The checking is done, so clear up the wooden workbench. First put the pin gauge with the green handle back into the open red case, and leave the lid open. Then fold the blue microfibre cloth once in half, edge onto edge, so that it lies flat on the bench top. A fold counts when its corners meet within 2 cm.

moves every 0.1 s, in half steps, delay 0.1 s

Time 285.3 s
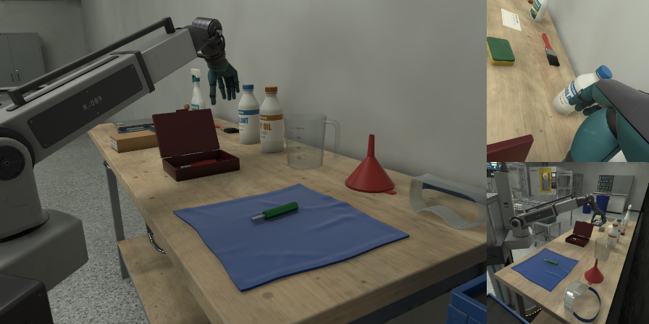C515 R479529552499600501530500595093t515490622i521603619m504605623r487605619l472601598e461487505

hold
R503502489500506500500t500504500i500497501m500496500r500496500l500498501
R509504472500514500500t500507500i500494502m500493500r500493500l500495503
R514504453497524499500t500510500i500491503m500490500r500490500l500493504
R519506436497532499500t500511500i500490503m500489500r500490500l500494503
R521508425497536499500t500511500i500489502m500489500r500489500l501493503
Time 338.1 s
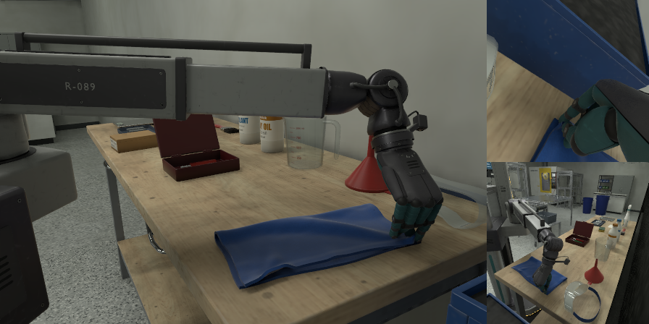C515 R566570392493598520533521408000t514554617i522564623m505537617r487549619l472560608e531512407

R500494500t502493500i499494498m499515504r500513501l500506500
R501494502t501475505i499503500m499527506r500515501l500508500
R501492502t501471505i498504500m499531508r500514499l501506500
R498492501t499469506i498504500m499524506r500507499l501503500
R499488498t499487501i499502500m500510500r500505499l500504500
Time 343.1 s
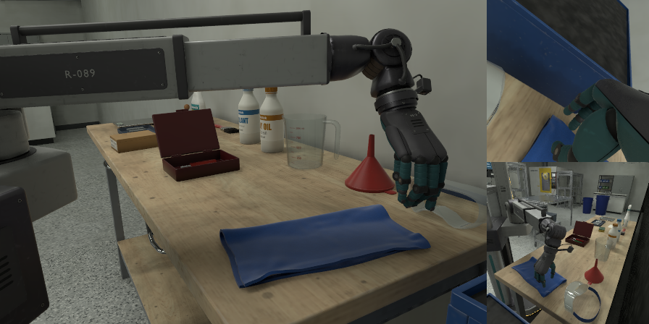C515 R567553395493598520533521408036t515524622i521581623m504570623r487572619l472574608e533499409

R470432524
R457432537
R445440545
R442446547
R446452543
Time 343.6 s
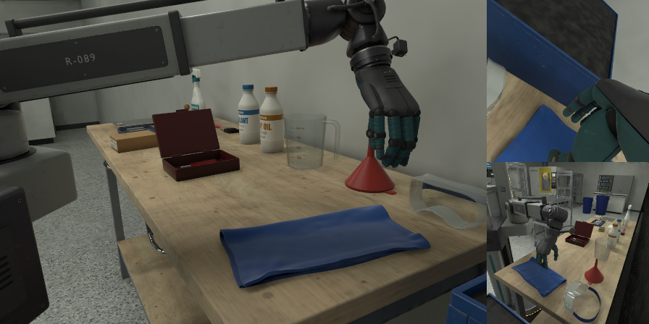C515 R557536403494598519533520408050t515515622i521580623m504580623r487580619l472582606e524485415

R460464535
R473476525
R486488515
hold
hold
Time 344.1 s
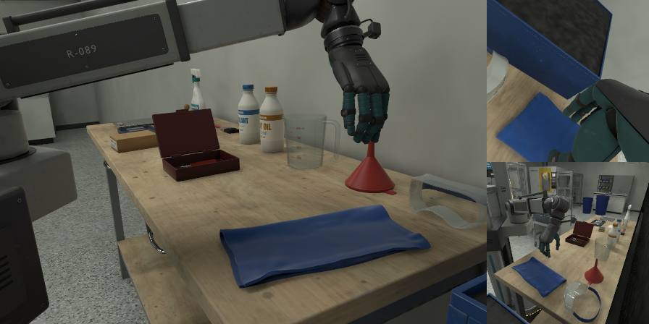C515 R549529409493598519533521408050t515515622i521580623m504580623r487580619l472582606e515478421

hold
hold
hold
hold
hold
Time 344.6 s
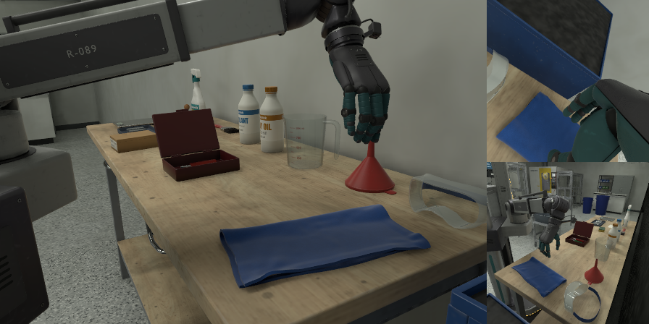C515 R549529409493598520533521408050t515515622i521580623m504580623r487580619l472582606e515478421

hold
hold
hold
hold
hold
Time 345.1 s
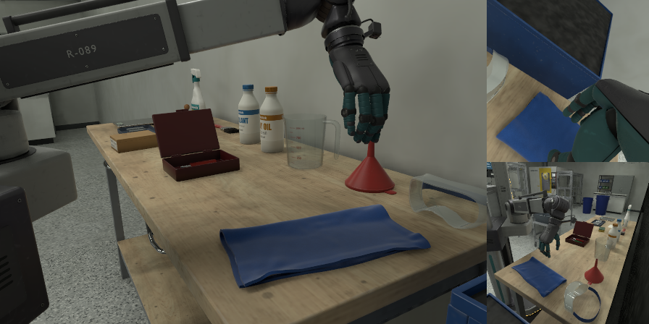C515 R549529409493598520533521408050t515515622i521580623m504580623r487580619l472582606e515478421

done
